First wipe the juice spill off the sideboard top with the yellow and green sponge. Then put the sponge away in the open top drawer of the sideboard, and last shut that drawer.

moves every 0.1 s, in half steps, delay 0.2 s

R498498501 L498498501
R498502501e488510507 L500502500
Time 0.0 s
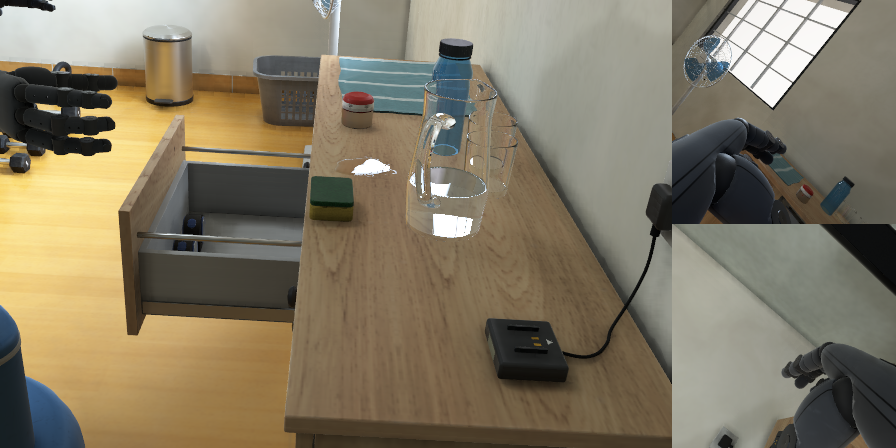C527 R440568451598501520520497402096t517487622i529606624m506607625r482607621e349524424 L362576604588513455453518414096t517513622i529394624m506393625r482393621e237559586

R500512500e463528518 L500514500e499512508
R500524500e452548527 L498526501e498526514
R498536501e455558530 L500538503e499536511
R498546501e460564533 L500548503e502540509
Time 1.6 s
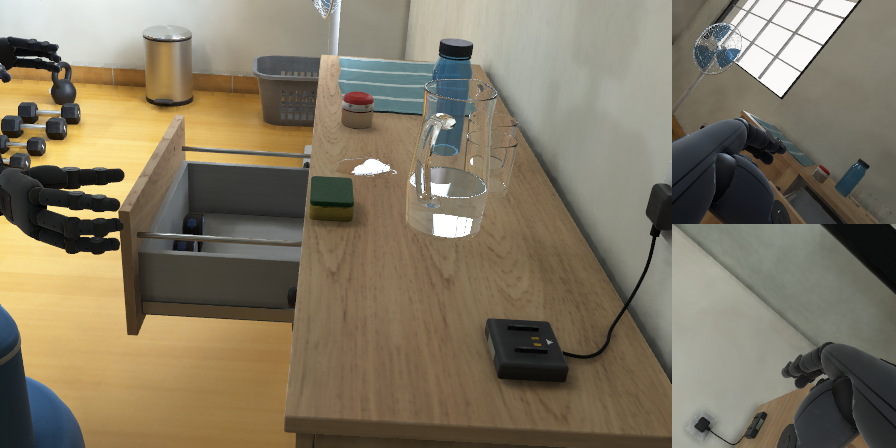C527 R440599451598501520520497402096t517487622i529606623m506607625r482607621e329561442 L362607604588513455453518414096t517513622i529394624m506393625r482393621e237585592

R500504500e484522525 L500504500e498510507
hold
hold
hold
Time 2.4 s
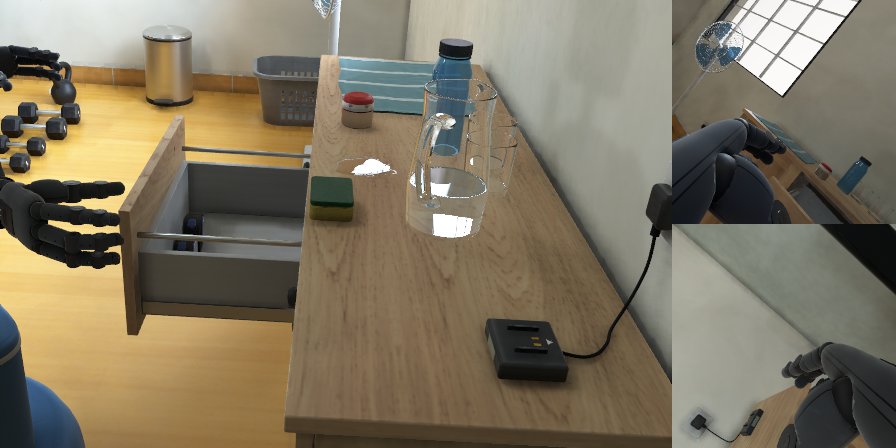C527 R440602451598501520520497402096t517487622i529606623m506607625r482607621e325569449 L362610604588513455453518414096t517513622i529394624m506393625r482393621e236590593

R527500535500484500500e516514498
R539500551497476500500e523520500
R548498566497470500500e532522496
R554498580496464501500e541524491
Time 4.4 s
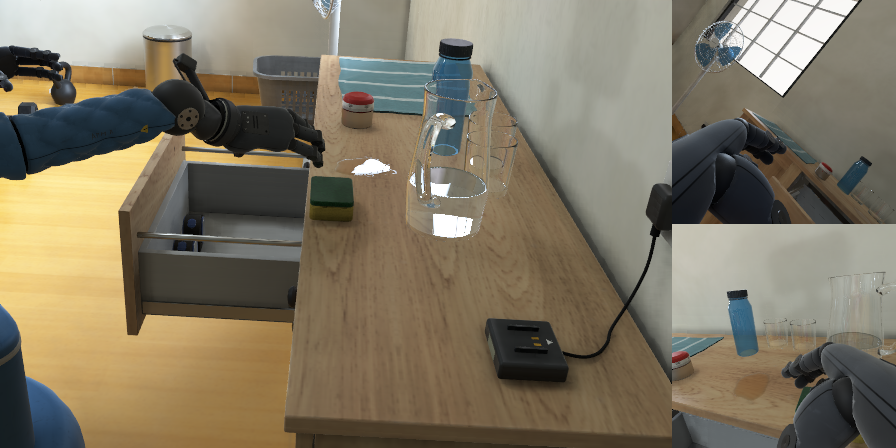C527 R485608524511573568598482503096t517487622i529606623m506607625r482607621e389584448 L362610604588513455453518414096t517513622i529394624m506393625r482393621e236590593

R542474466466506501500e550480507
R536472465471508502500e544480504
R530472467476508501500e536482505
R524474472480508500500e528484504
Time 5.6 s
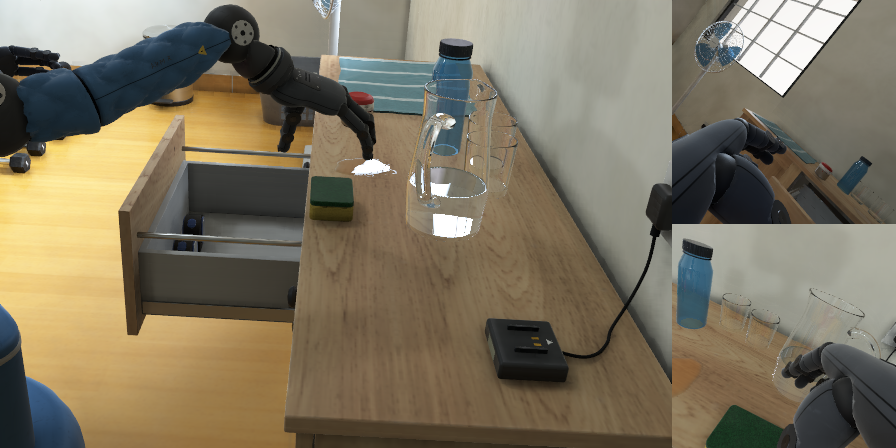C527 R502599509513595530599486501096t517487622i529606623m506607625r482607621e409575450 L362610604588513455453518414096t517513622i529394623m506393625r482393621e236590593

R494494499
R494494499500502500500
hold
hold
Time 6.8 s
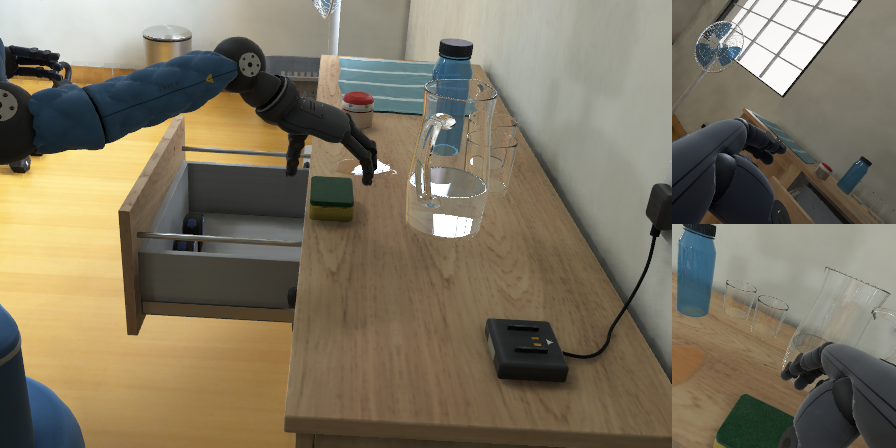C527 R504612513512595530599487500094t517492623i529601625m506603625r483601621e409579455 L362610604588513455453518414096t517513622i529394624m506393625r482393621e236590593

R503532510t500507501i500497500m500498500r500499500
R499514506t500500499i500500499m500498500
R497502502t500506500i500497500m500498500
Rt500497499i500501500m500499500
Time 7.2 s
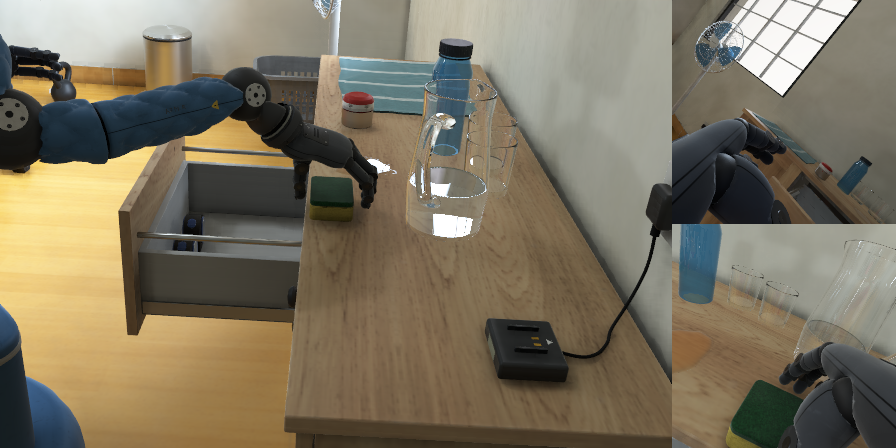C527 R505622516512595530599487500081t517499624i528595625m506598625r483597621e409582460 L362610604588513455453518414096t517513622i529394624m506393625r482393621e236590593

Rt500501500i500497500m500497500r500497500
Rt500506500i499492500m500492500r501492500
Rt500512500i499488500m500488500r501488500
Rt500511500i499488500m500488500r501488500
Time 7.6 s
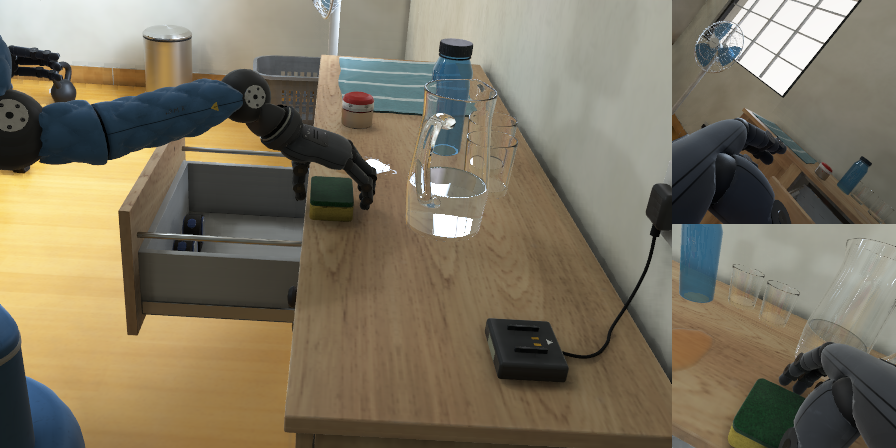C527 R505622516513595530599487500078t517500624i528593625m506595624r483595621e409583460 L362610604588513455453518414096t517513622i529394624m506393625r482393621e236590593

Rt500511500i499488500m500488500r501488500
Rt500511500i499488500m500488500r501488500
Rt500505500i499490500m500488500r501489500
Rt500515498i499493499m500496499r500495500
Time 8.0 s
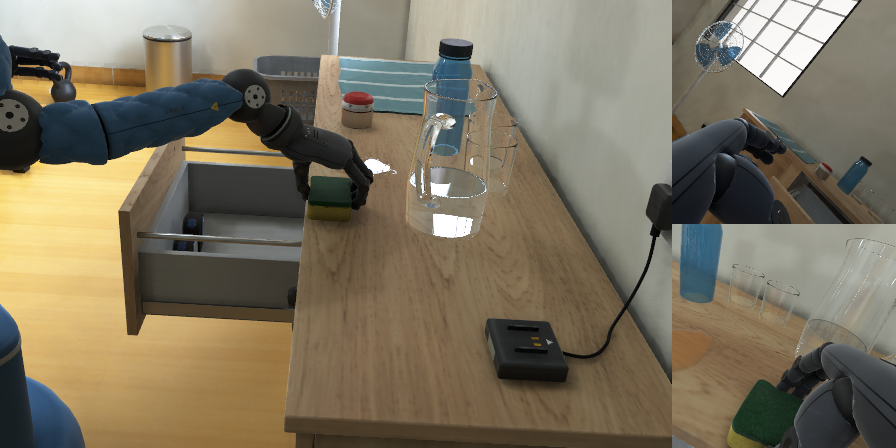C527 R505622516513595530599487499054t517510624i527579625m506581625r484581621e409583460 L362610604588513455453518414096t517513622i529394623m506393625r482393621e236590593

Rt502532493i499484496m500493497r500496500
Rt503545486i498477493m500489496r500495500
Rt503540487i498478494m500487497r501493499
Ri498481494m500487497r501491499
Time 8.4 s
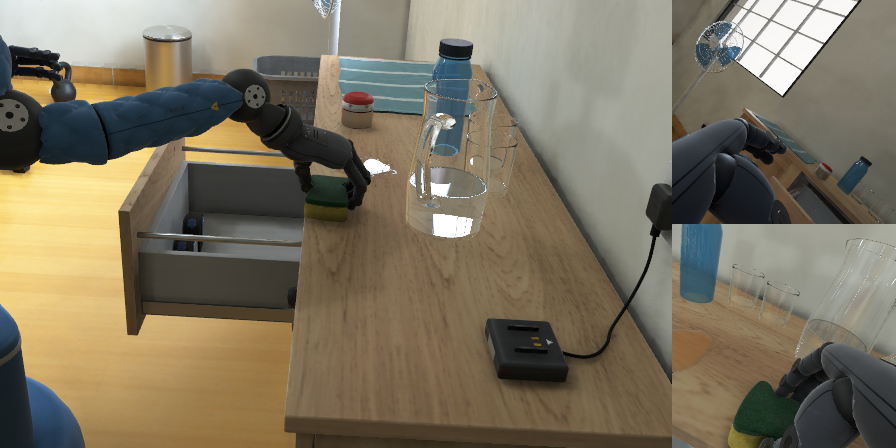C527 R505622516513595530599487499033t518523623i526570624m506574624r485575622e409583460 L362610604588513455453518414096t517513622i529394624m506393625r482393621e236590593

Rt502521493i499484496m500489499r500494498
R499498498t502515495i499488497m500491499r500495499
R500498497t501509498i499491499m500493500
Rt500506499i499493499m500494499r500498500
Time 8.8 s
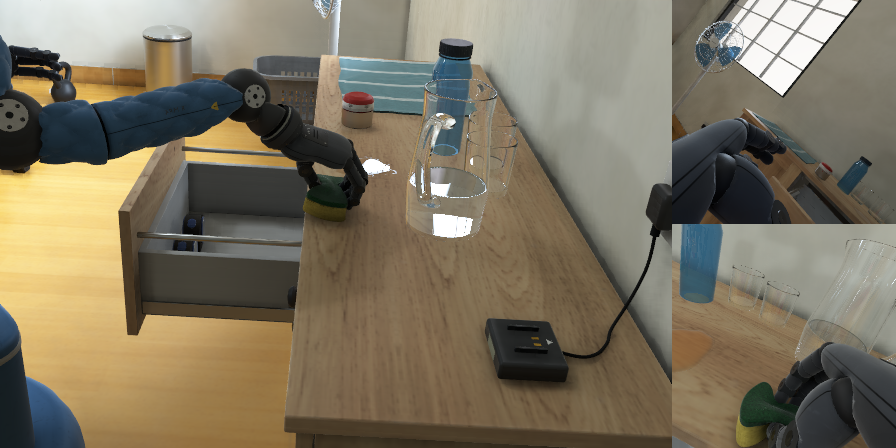C527 R505622516513595530599487500018t517532621i525564624m506568624r485571621e409583460 L362610604588513455453518414096t517513622i529394623m506393625r482393621e236590593

Rt500505499i499494499m500495499
Rt500506499i500495499
Rt500506499m500496499
Rt500506499i500496499
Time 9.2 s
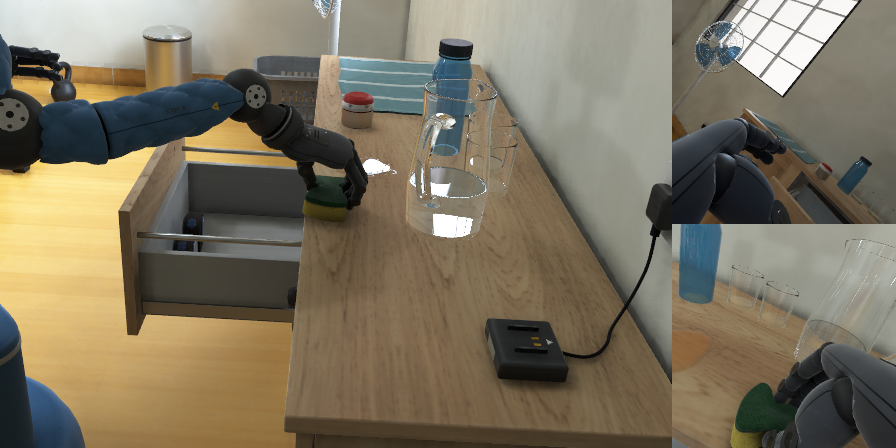C527 R506621516513595530599487499026t517524624i525565625m506567625r485571621e409583460 L362610604588513455453518414096t517513622i529394624m506393625r482393621e236590593

Rt500507499m500497499
Rt500507499i500496499r500499499
Ri500496499
R497486502t500508499
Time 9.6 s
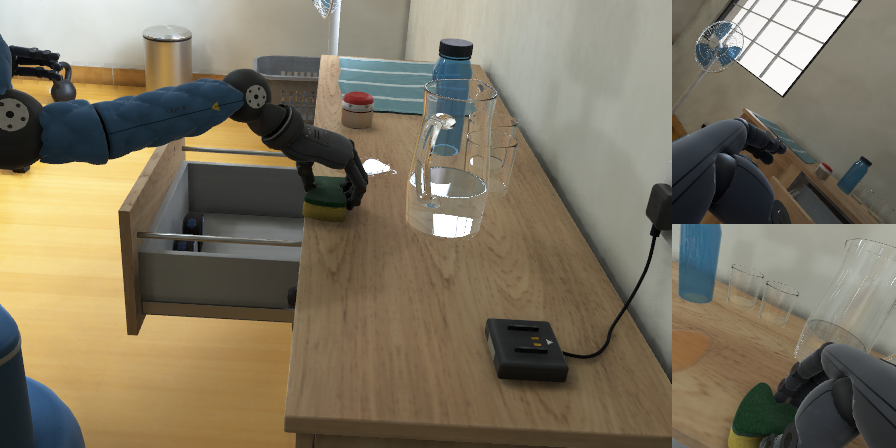C527 R506622516513595530599487499031t517520624i525566625m506567625r485571621e409583460 L362610604588513455453518414096t517513622i529394623m506393625r482393621e236590593

R496466508t500508499i500496499r500499500
R497452520500498497500r500499500
R500452536500496497500r500499500
R500464543500488500500r500499500
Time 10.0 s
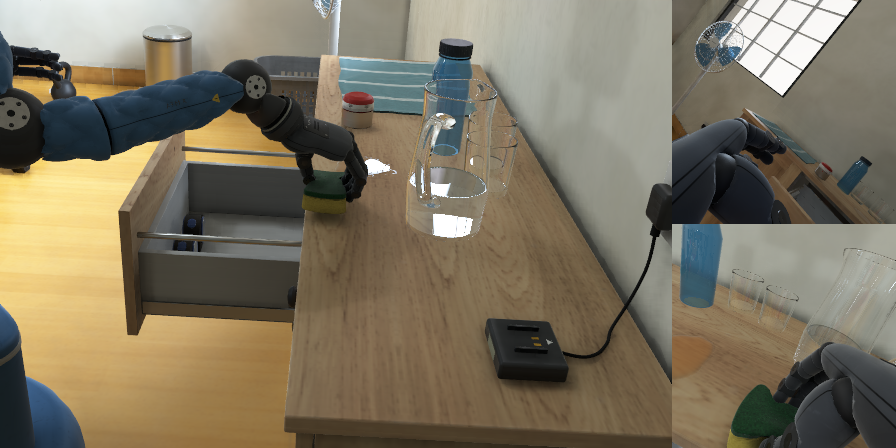C527 R506617517513595530599487500033t517518624i525567625m506568625r485572621e409582460 L362610604588513455453518414096t517513622i529394623m506393625r482393621e236590593

R500480543500476500500t500509499
R500492543500470500500
R501496547500468500500
R499496551500468500500
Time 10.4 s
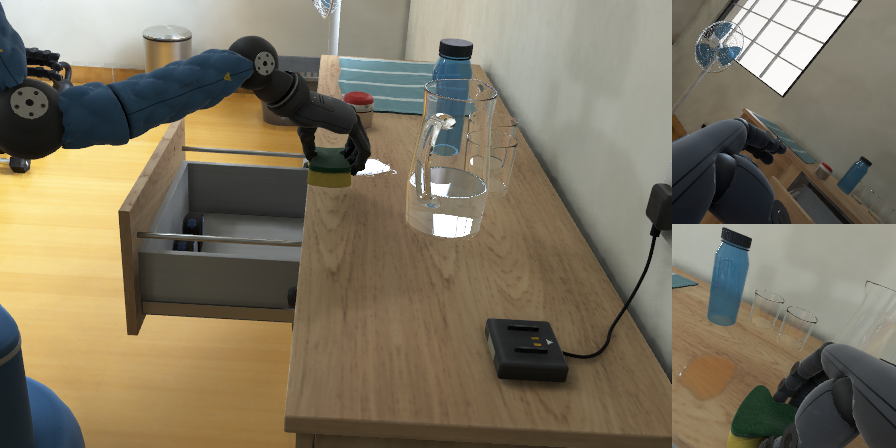C527 R506612526510595531599486510034t517517625i525567625m506568625r485572621e414580462 L362610604588513455453518414096t517513622i529394624m506393625r482393621e236590593

R499498551500470500500
R499502558502476499500
R499506571
R496510571
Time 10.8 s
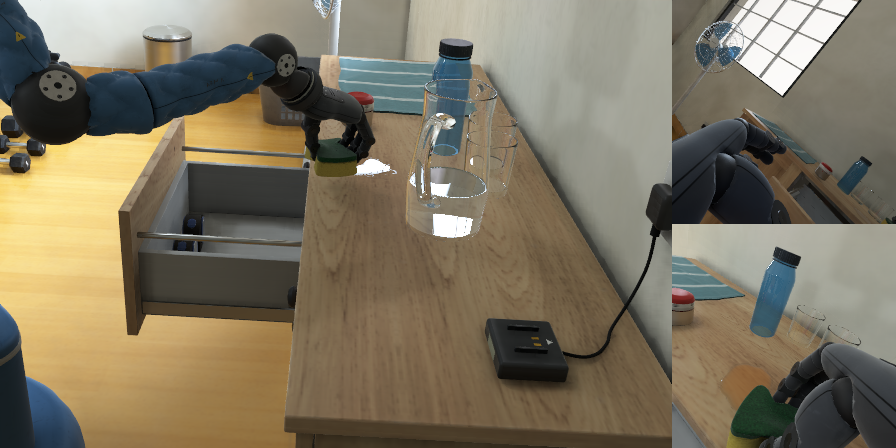C527 R506612538502595532593487535034t517517625i525567625m506568625r485572621e421576465 L362610604588513455453518414096t517513622i529394624m506393625r482393621e236590593

R497510555
R497506532500500500500
R497500512t500509499
hold
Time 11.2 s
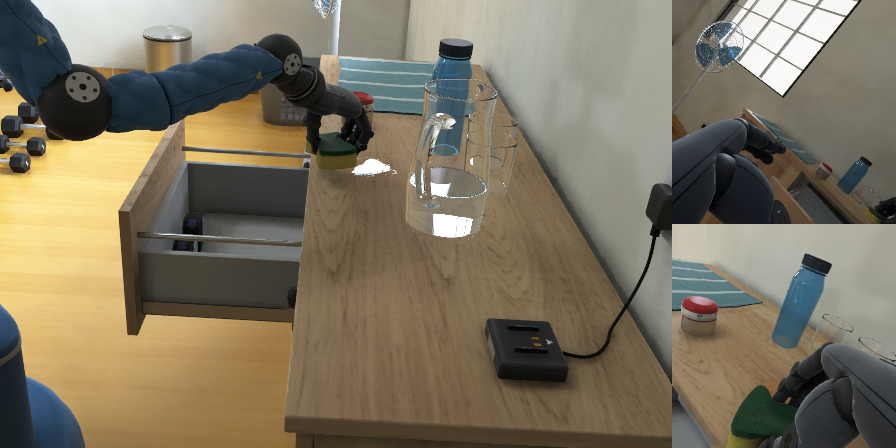C527 R506615552501595532592486538034t517517625i525567625m506568625r485572621e424579476 L362610604588513455453518414096t517513622i529394623m506393625r482393621e236590593

hold
R503518500
R511536504
R521532511
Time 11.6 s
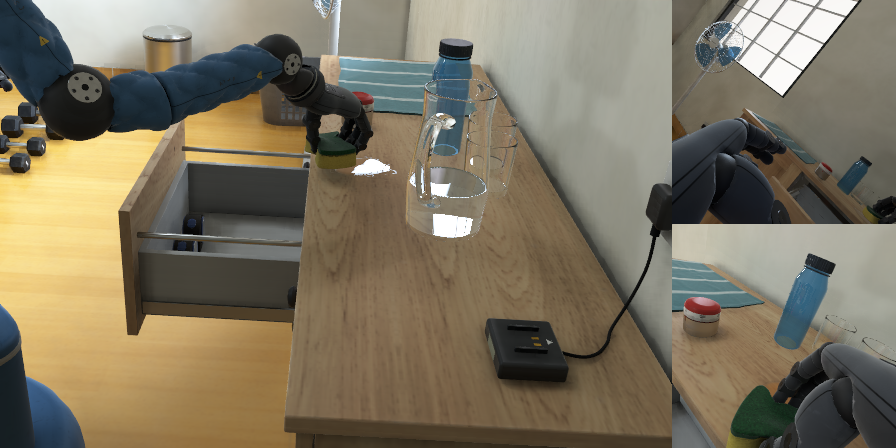C527 R506616553501595532592486538034t517517625i525567625m506568625r485572621e424579477 L362610604588513455453518414096t517513622i529394623m506393625r482393621e236590593

R535516516
R545506519i500497500
R553502523
R554500524
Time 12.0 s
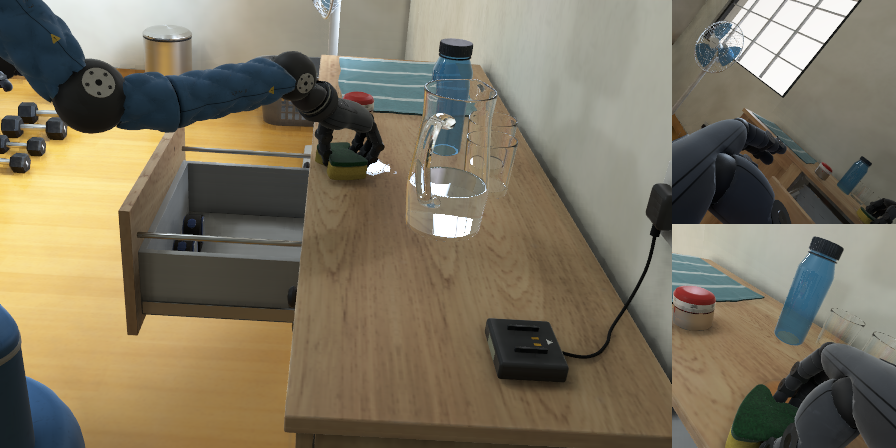C527 R512622556501595532592487538035t517516625i525567625m506567625r485572621e426579484 L362610604588513455453518414096t517513622i529394623m506393625r482393621e236590593

R555500523
R550500522
R543500520
R528498516
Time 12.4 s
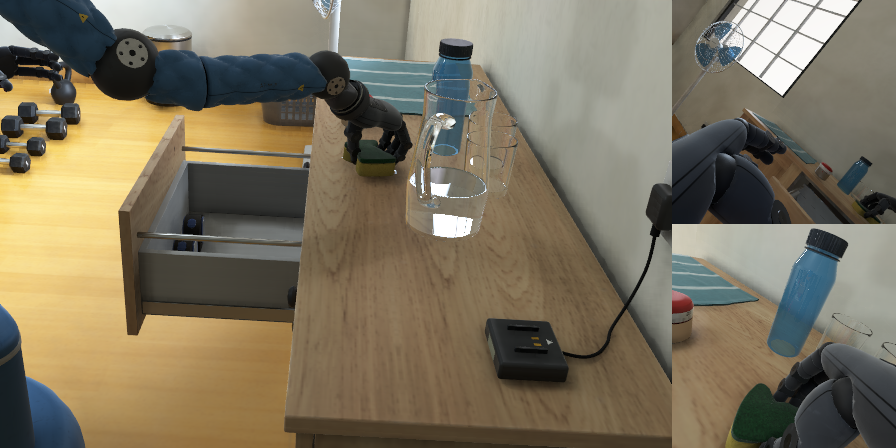C527 R525622561500595533592487538035t517516625i525568626m506567625r485572621e434572498 L362610604588513455453518414096t517513622i529394624m506393625r482393621e236590593

R505498514
R481500505
R461500492
R447500480
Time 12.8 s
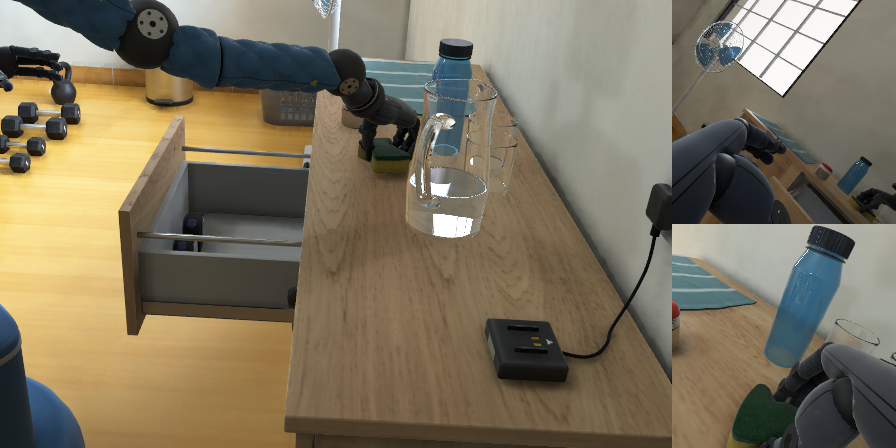C527 R529622565501595532592486538035t516516625i525568626m506567625r485572621e438564509 L362610604588513455453518414096t517513622i529394624m506393625r482393621e236590593

R441500475
R437502473
R437502473
R439498473
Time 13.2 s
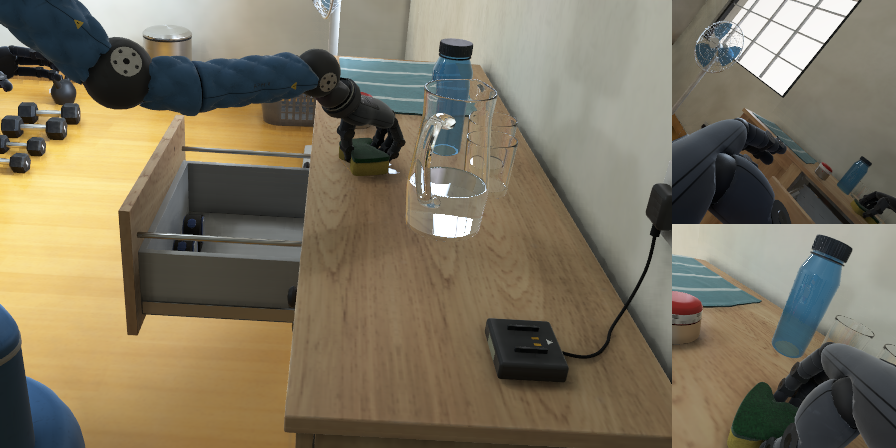C527 R519622561502595532592486538035t517516625i525568626m506568625r485573621e432574495 L362610604588513455453518414096t517513622i529394623m506393625r482393621e236590593

R443488475
R447474483
R445462497
R442458509500494500500e488498469
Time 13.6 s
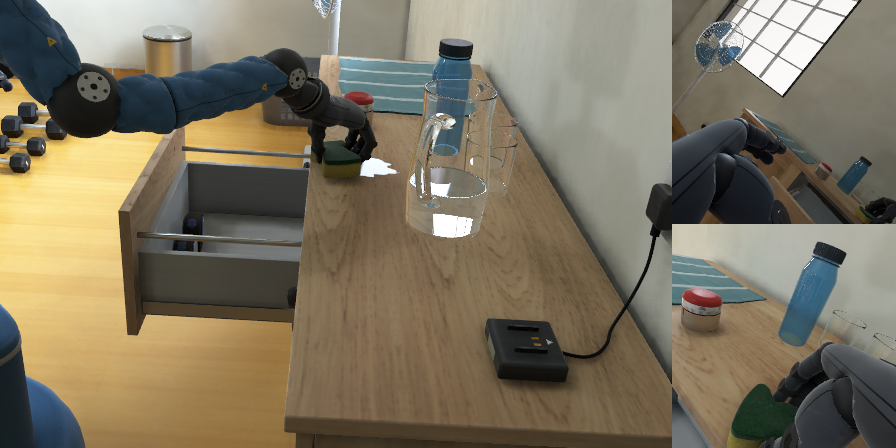C527 R507620556501595532592486538035t517516625i525568626m506568625r485573621e425580482 L362610604588513455453518414096t517513622i529394623m506393625r482393621e236590593

R439474526500482500500e496494478
R438492540501472502500
R426500552501466502500
R417500559500466500500
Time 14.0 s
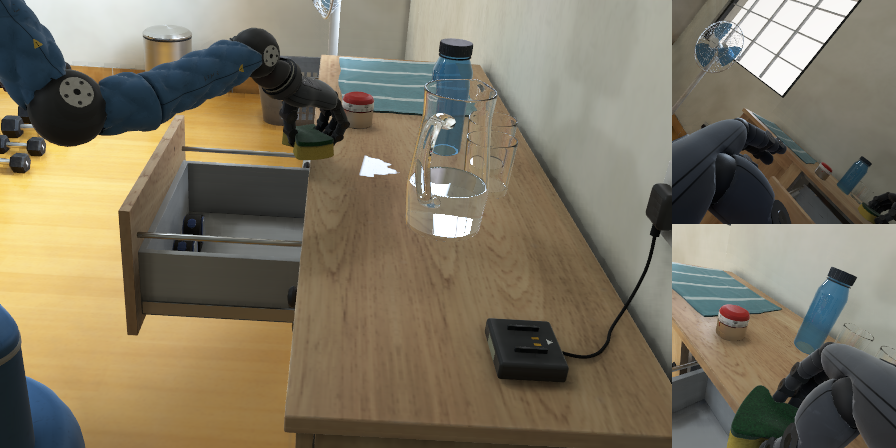C527 R494614559499595532588486546035t517516625i525568626m506568625r485573621e422580475 L362610604588513455453518414096t517513622i529394623m506393625r482393621e236590593

R415500560500468500500
R421498555500470500500
R440498543500476500500
R459498529501484502500
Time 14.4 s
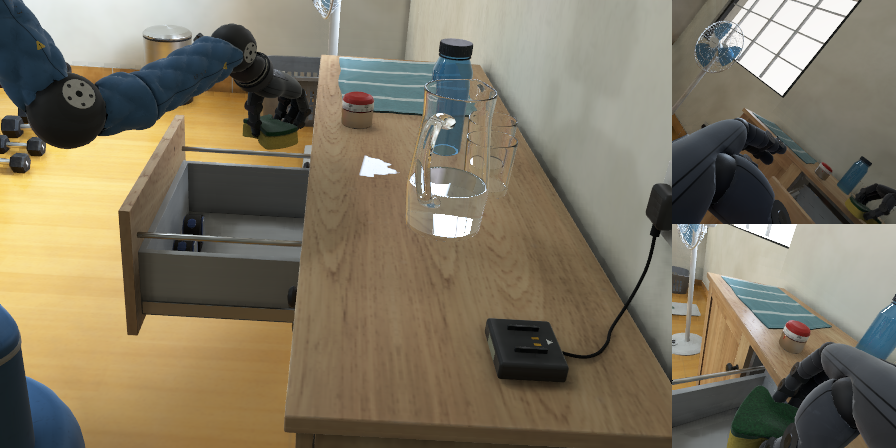C527 R476615572490595531574486566035t517516625i525568626m506568625r485573621e421581476 L362610604588513455453518414096t517513622i529394623m506393625r482393621e236590593

R480498513
R492496503
hold
hold
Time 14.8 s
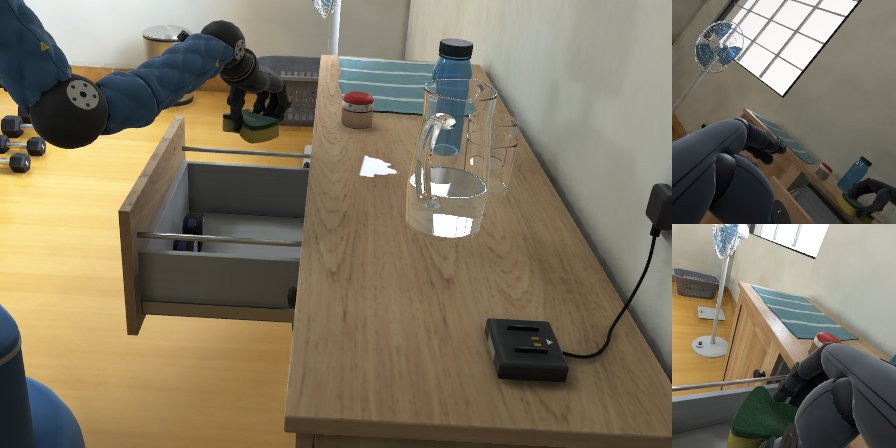C527 R468615577487595530567486573035t517516625i525568626m506568625r485573621e421582478 L362610604588513455453518414096t517513622i529394623m506393625r482393621e236590593

R499524498
R499552498
R499576498
R497590500
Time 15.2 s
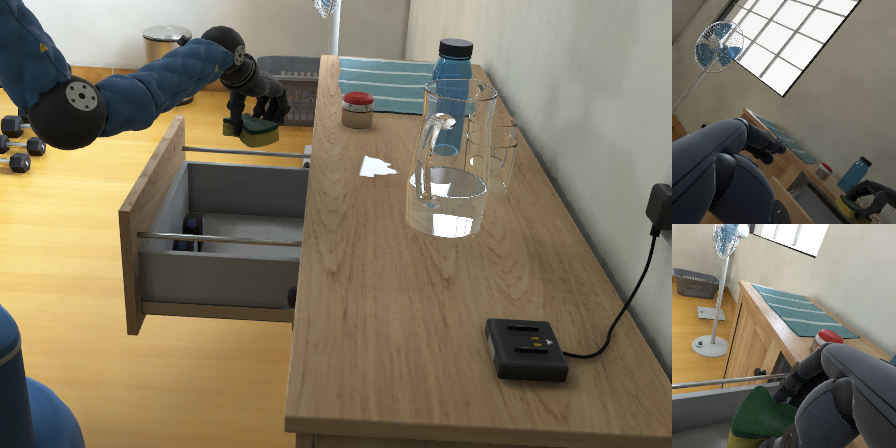C527 R468619577487594530567486573035t517516625i525568626m506568625r485573621e420583478 L362610604588513455453518414096t517513622i529394624m506393625r482393621e236590593

R497598500
R499598498
R499598498
R499598498
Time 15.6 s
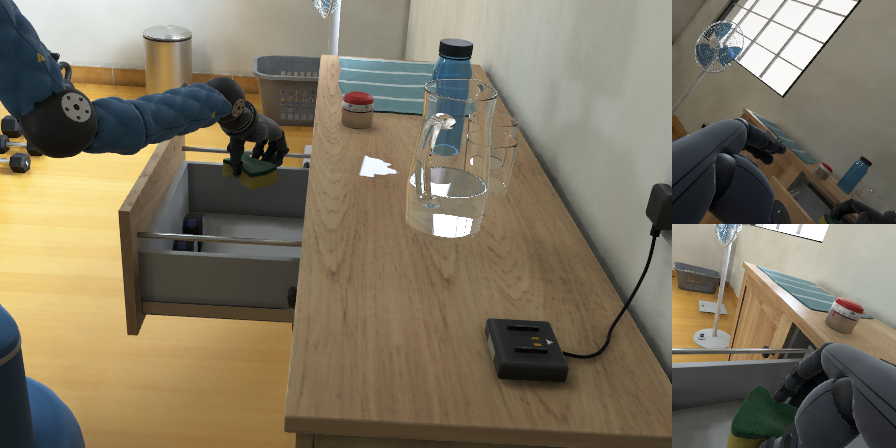C527 R468640577486594530567486573035t517516625i525568626m506568625r485573621e416587481 L362610604588513455453518414096t517513622i529394623m506393625r482393621e236590593

R497596500
R497590500
R499574498
R500556497499500498500
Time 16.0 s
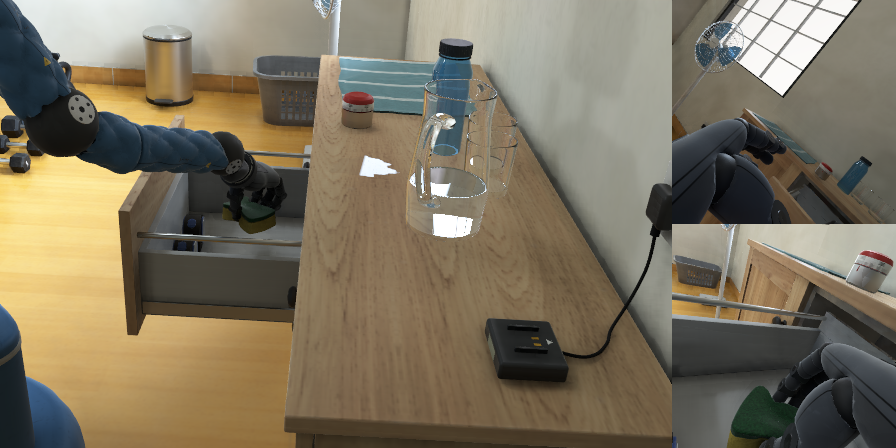C527 R468663577486594530567486573035t517516625i525568626m506568625r485573621e414590490 L362610604588513455453518414096t517513622i529394623m506393625r482393621e236590593

R500546500
R500538500m500497500r500499500
R499520498t500502500i500504500m500505501r500505500
Rt500490500i502518500m500518500r499515500
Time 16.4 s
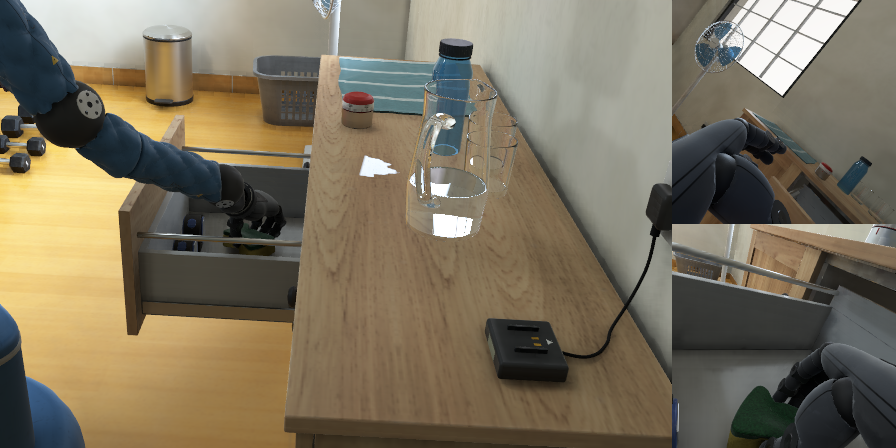C527 R468676577487594530567486573035t517516625i525568626m506568625r485573621e413591501 L362610604588513455453518414096t517513622i529394623m506393625r482393621e236590593

Rt500482499i502526499m500525499r498517501
Rt500484498i502522498m500521498r498518499
Rt500488498m500513498r499511499
R498496501t500496499i500504499m500505499
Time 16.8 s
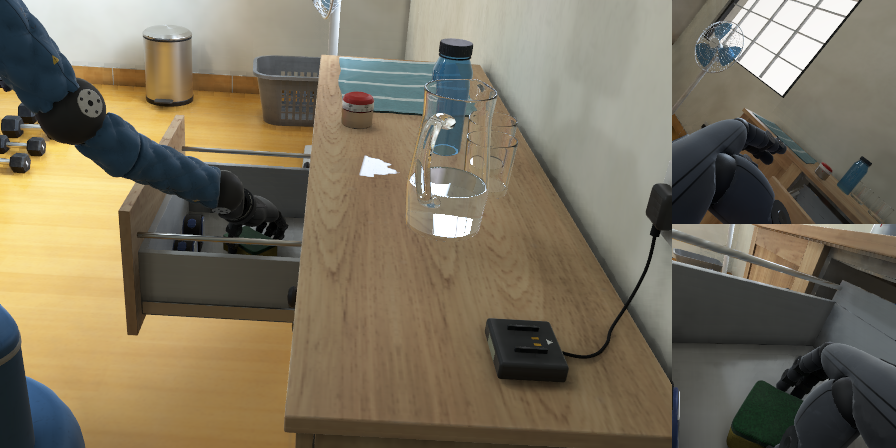C527 R468678577487595530567486573070t517503624i527590626m506589626r484589622e413592504 L362610604588513455453518414096t517513622i529394623m506393625r482393621e236590593

Rm500501500
Rt500501501
hold
hold
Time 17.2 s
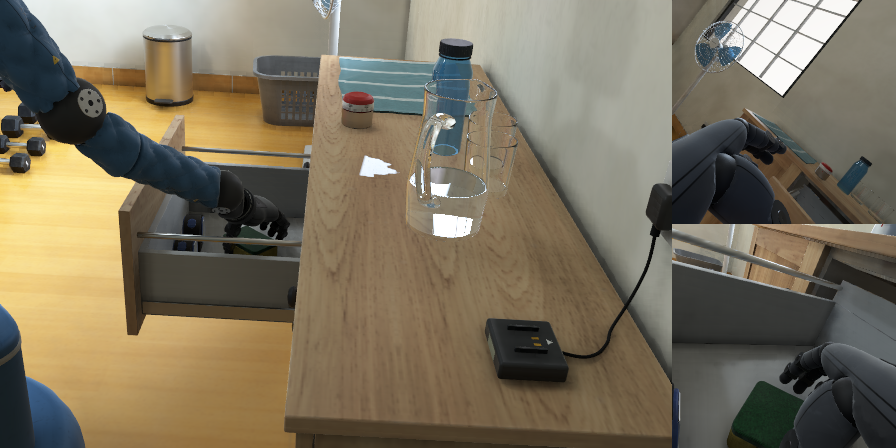C527 R468678577487595530567486573084t517496623i528597624m506597624r483597621e413592505 L362610604588513455453518414096t517513622i529394623m506393625r482393621e236590593

hold
R500470497
R499442498
R494422499e509492433
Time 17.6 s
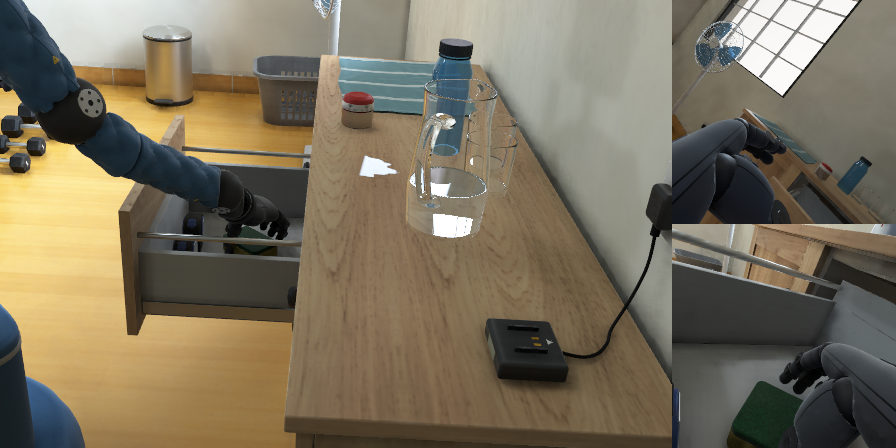C527 R468677577487595530567486573084t517497624i528597624m506597624r483597621e413592505 L362610604588513455453518414096t517513622i529394623m506393625r482393621e236590593

R493408500e503494438
R494398502
R491396502
R485396504
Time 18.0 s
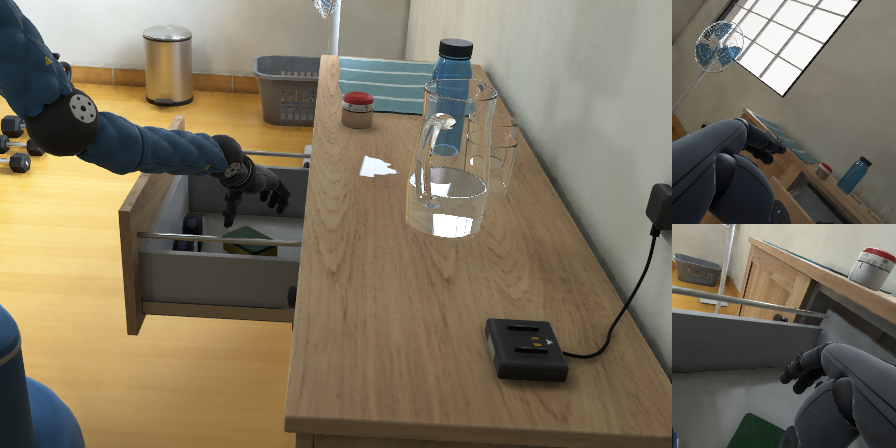C527 R468659577487595529567486573084t517497624i528597624m506597624r483597621e414590490 L362610604588513455453518414096t517513622i529394623m506393625r482393621e236590593

R476398508
R460406513
R443418518500500500500t500501499i500497500m500497500r500498500
R429436522496504491500t500502500i500496500m500499500
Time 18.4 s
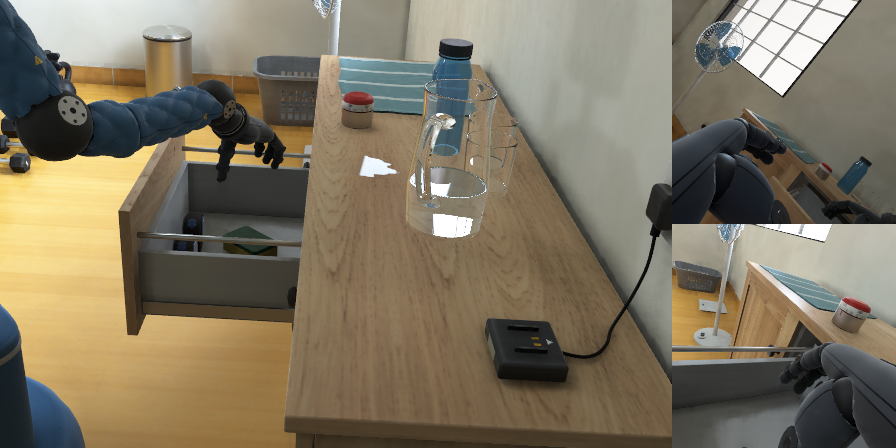C527 R464637579488595530567486573084t517497624i528597624m506597624r483597621e415588481 L362610604588513455453518414096t517513622i529394624m506393625r482393621e236590593

R418454525493512480500t500511501i499492501m500496500r500495500
R409472529491516475500t500504500i500497500
R402484533489516473500t500508500i500494500m500497500r500496500
R400492534491516475500t500497499i500499500r500499500
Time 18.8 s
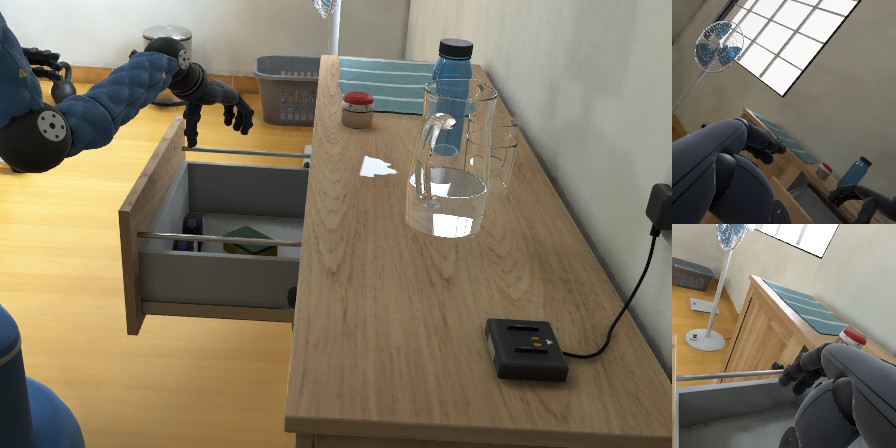C527 R448624583499596526570482569073t517503624i528591625m506594624r483593621e408592480 L362610604588513455453518414096t517513622i529394623m506393625r482393621e236590593

R397496534491514479500t500502500i500497500m500498500r500496500
R402500533490514477500t501512500i499492500m500495500e425524547
R408504531489516476500t500503500i500498500r500496500e460512543
R414516529490514477500t500501500i500499500m500498500e492502539
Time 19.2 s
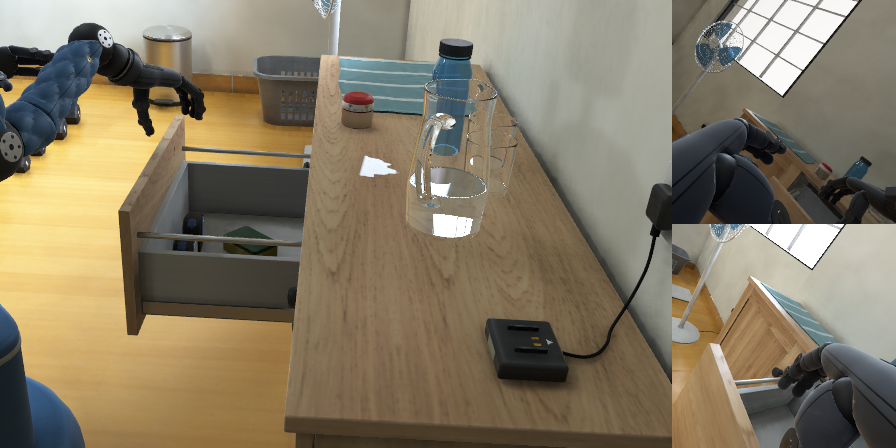C527 R426623590519596519574473562068t517505624i527587625m506591624r484589621e388602490 L362610604588513455453518414096t517513622i529394623m506393625r482393621e236590593

R424532526494510482500t500496500i500503500m500498500e507498535
R442558517497506490500e498500524
R459580512e484504512
R475592507e482504506
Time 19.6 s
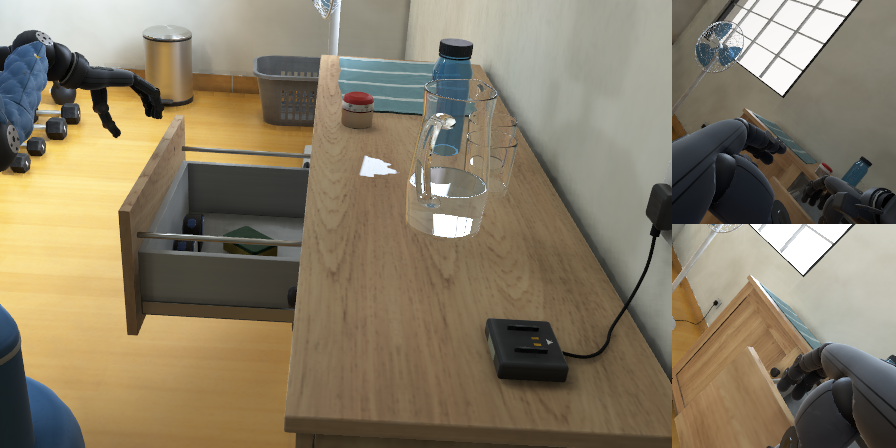C527 R411627596534593511575466556061t517509624i527585625m506588624r484587621e383603499 L362610604588513455453518414096t517513622i529394624m506393625r482393621e236590593

R490592500e491502504
R498574497
R500554497
R499528498
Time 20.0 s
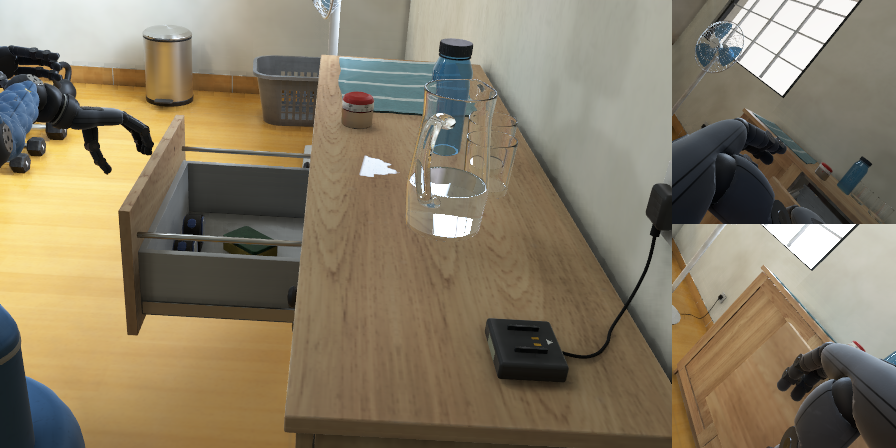C527 R405649597536593510575465556062t517508624i527586625m506587624r484587621e380604501 L362610604588513455453518414096t517513622i529394623m506393625r482393621e236590593

hold
hold
R500498497
hold
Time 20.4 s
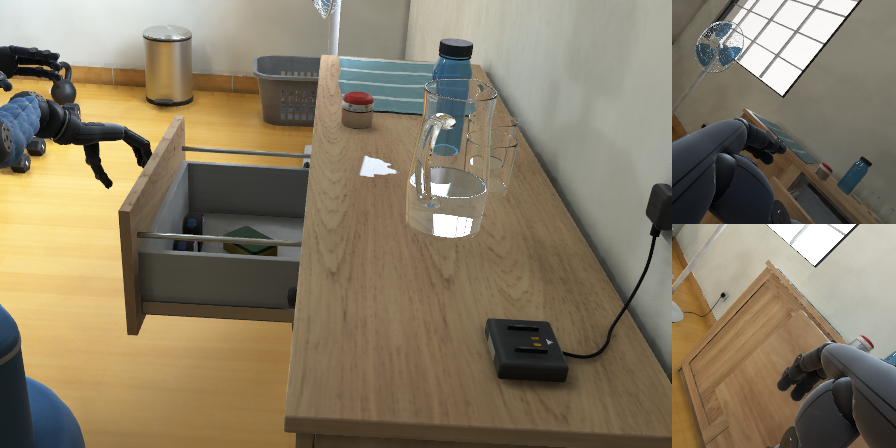C527 R405654598536593510575465556062t517508624i527586625m506587624r484587621e379604501 L362610604588513455453518414096t517513622i529394623m506393625r482393621e236590593

hold
R500500497
hold
R502498499
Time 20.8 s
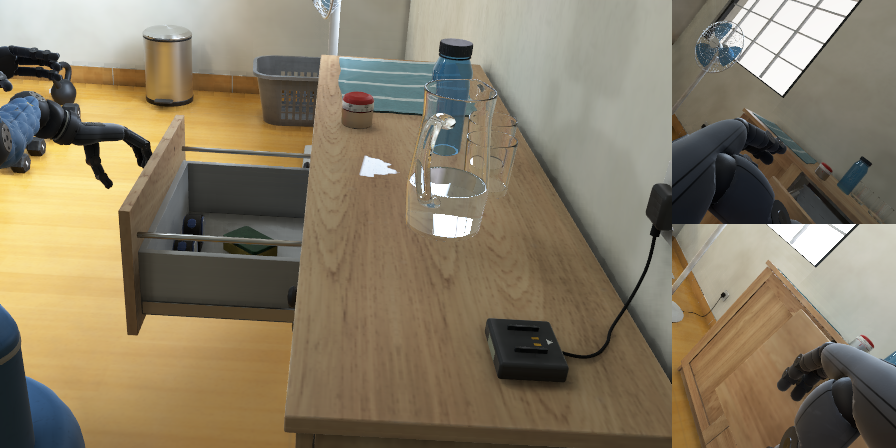C527 R405654597536593510575465556062t517508624i527586625m506587624r484587621e379604501 L362610604588513455453518414096t517513622i529394623m506393625r482393621e236590593

hold
hold
R519498498
R536498498
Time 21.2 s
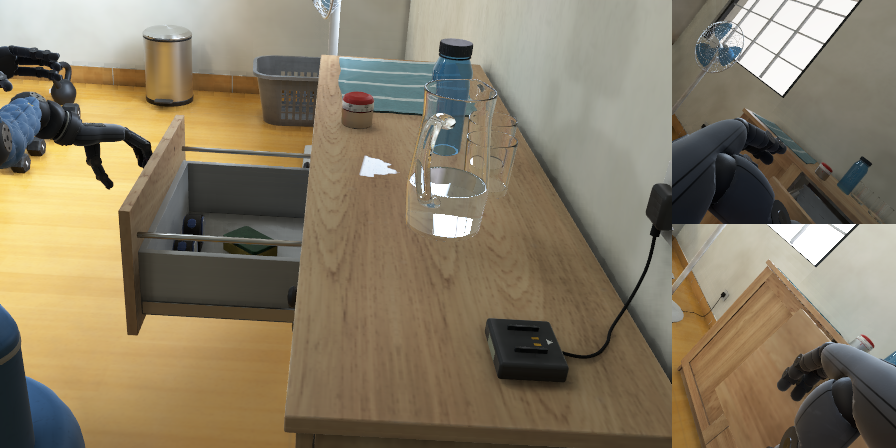C527 R405655597536593510575465556062t517508624i527586625m506587624r484587621e379604501 L362610604588513455453518414096t517513622i529394624m506393625r482393621e236590593

R546498497500502497500
R550498499
R575502496499506496500
R598506493500508493500r499509500
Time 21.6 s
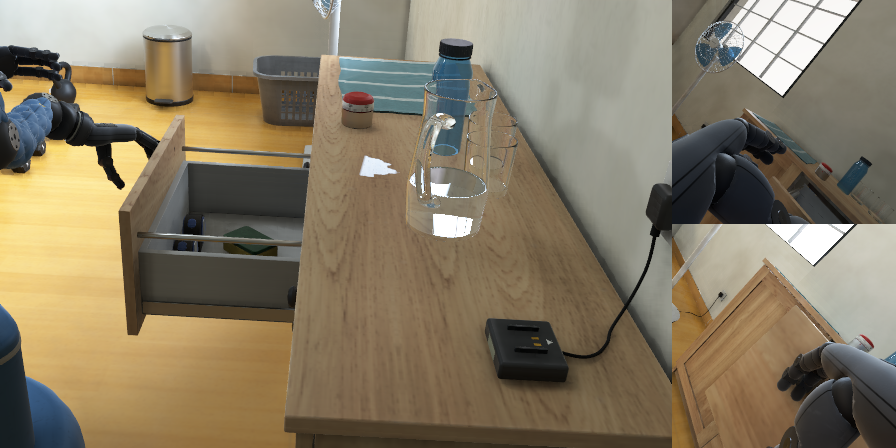C527 R411654598537592511575464556062t517508624i527586625m506587624r484580621e382604501 L362610604588513455453518414096t517513622i529394624m506393625r482393621e236590593

R611506493500508493500r499512500e549488511
R612506492500508493500r499513500e549486515
R611504493502510493500r499513500e545486519
R611502493502510493500r499513500
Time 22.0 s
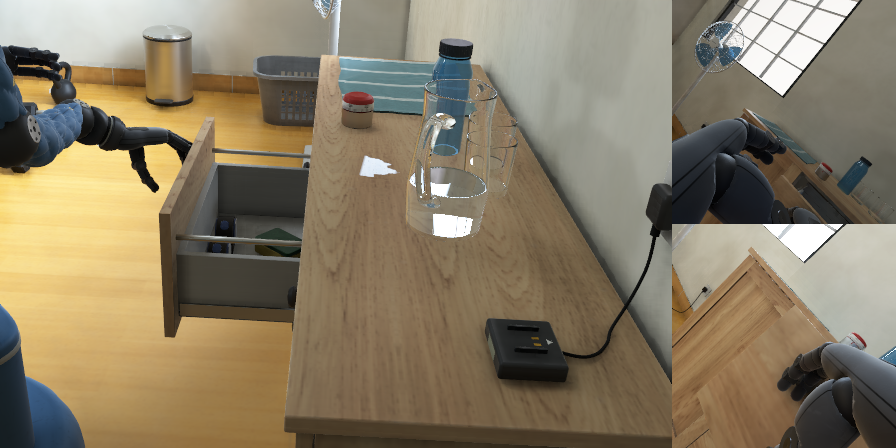C527 R430655598543590509574459553062t517508624i527586625m506587624r484580621e389602504 L362610604588513455453518414096t517513622i529394624m506393625r482393621e236590593

R611502493501510492500r499513499
R611500493501510492500r499513499
R610500492501510492500
R610498492501510492500r499512499
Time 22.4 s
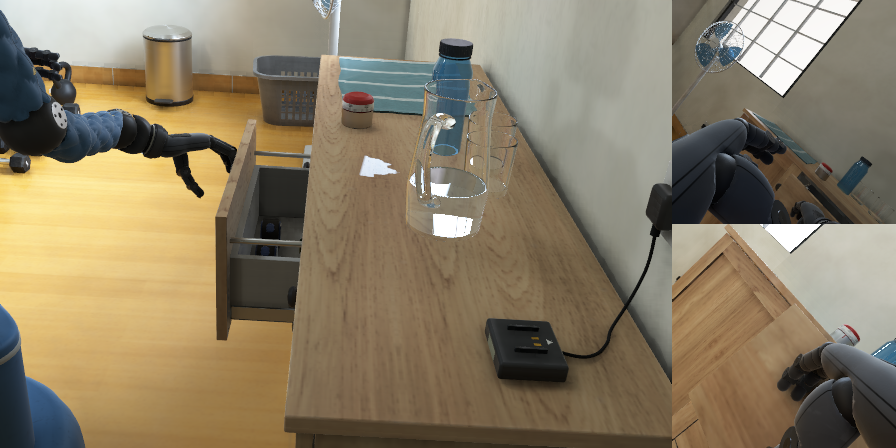C527 R451657598550587507574454548062t517508624i527586625m506587624r484584621e397599509 L362610604588513455453518414096t517513622i529394624m506393625r482393621e236590593

R604498491501510492500r499513499
R593496489503508490500
R574496491502506493500r499513499
R557496492r499513499
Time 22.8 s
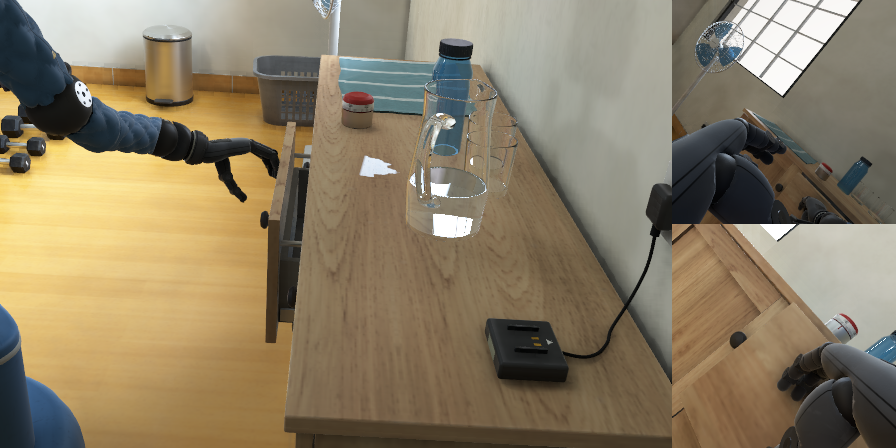C527 R472657599556583504574449544062t517508624i527586625m506587624r484585621e403594518 L362610604588513455453518414096t517513622i529394624m506393625r482393621e236590593

R550494492r499513499
R550494492
R550494492r499514500
R545494493
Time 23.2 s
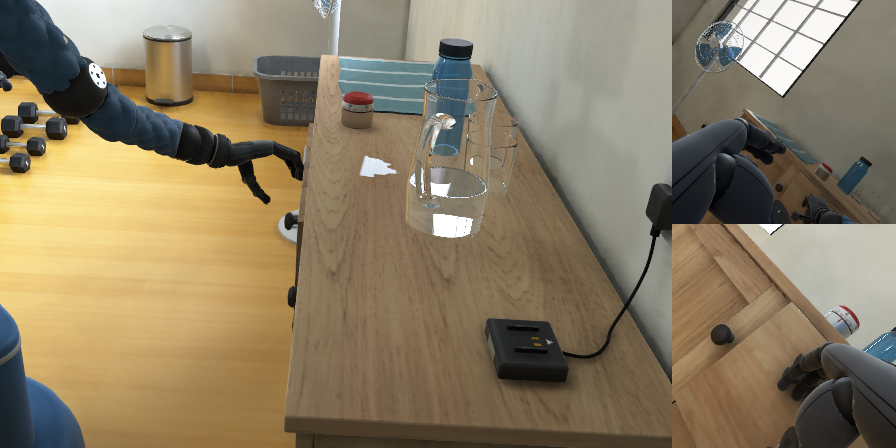C527 R482658599557582504573447543062t517508624i527586625m506587624r484585620e407590526 L362610604588513455453518414096t517513622i529394624m506393625r482393621e236590593

R531494494500502500500r499514500
Rr499516499
Rr498518499
hold
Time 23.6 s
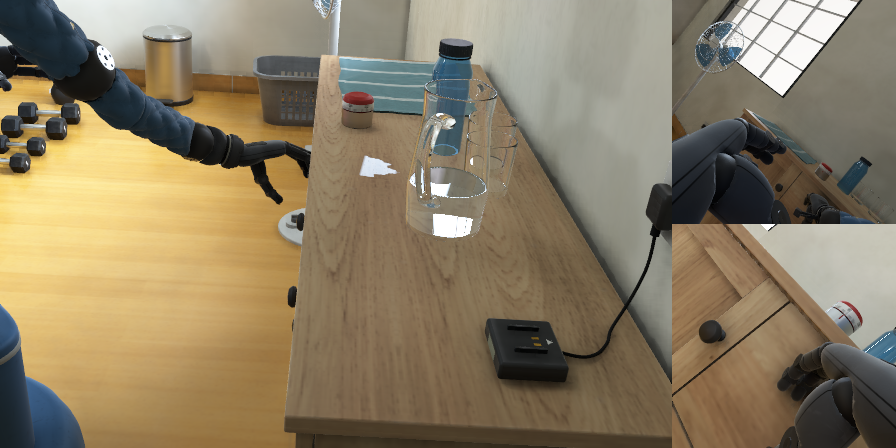C527 R488657599558581503573446542062t517508624i527586625m506587624r484583621e409585533 L361610604588513455453518414096t517513622i529394623m506393625r482393621e236590593

R513496490t500497500i500502500m500502500r498522499
R498496491r498523498
R478494491t500497500i500503500m500503500r498525497
R454488495t500492500i501508500m500508500r497527495
